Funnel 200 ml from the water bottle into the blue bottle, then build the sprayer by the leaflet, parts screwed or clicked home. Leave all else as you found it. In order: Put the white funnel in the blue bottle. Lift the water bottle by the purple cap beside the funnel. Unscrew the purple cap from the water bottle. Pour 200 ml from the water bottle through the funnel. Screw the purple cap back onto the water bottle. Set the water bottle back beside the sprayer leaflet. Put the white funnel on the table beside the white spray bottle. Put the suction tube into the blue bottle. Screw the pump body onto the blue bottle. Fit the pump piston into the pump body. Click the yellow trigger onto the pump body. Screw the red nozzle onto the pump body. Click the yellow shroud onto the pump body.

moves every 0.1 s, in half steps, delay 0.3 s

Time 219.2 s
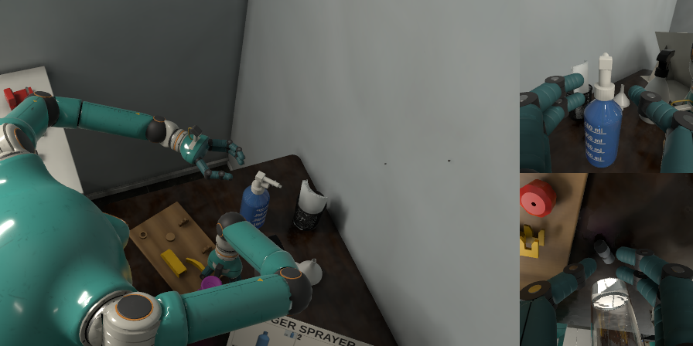C554 R522896433494595469590491458021t500481645i512519646m488518647e553801394 L525850502589499455455501411047t500533646i512468647m488469646e401832522

Rt500504500i500495500m500495500
Rt500504500i500495500m500495500
Rt500504500i500495500m500495500
Rt500504501i500494500m500495500
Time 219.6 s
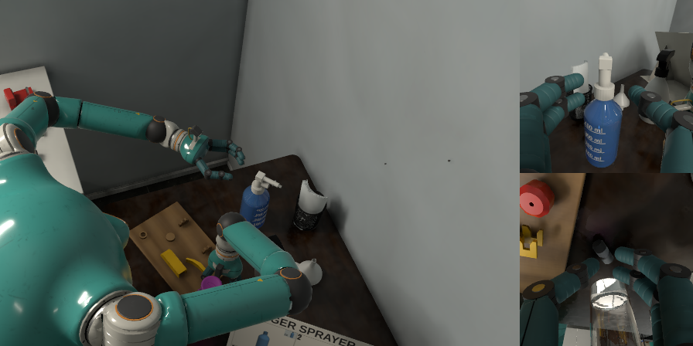C554 R522895433495595469590491458013t500485645i512516647m488513647e553801394 L525850502589499455455500411047t500533646i512468647m488469646e401832522

Rt500504501i500494500m500495500
Rt500505500i500493499m500496500
Rt500505500i500492499
Rt500501500i500495499
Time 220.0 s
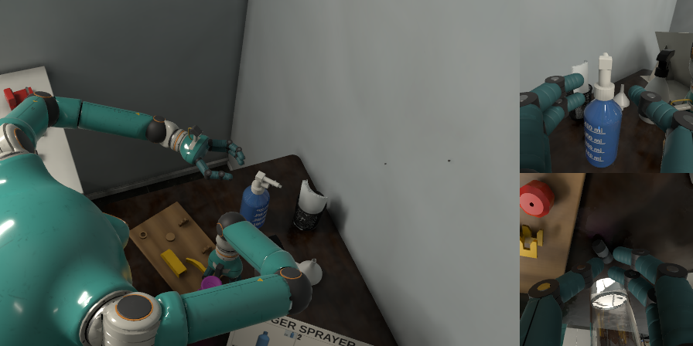C554 R522895433495595469590491457004t500490646i512515648m488507647e553801394 L525850502589499455455501411047t500533646i512468647m488469646e401832522

Rt500503498i500495498m500497499
Rt500506497i500493497m500496498
Ri500492497
hold
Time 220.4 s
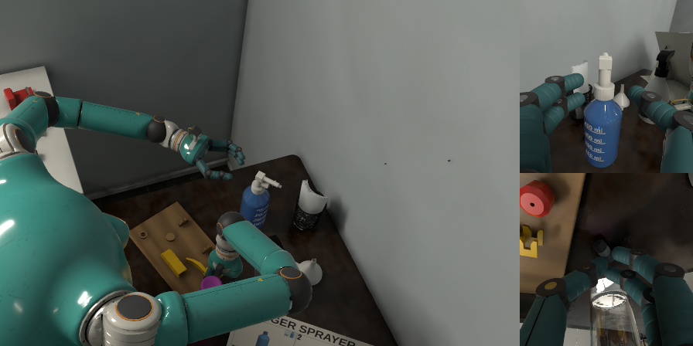C554 R522895433495595469590491457000t500492646i512514648m488504647e553801394 L525850502589499455455501411047t500533646i512468647m488469646e401832522

Rm500497499
hold
hold
hold
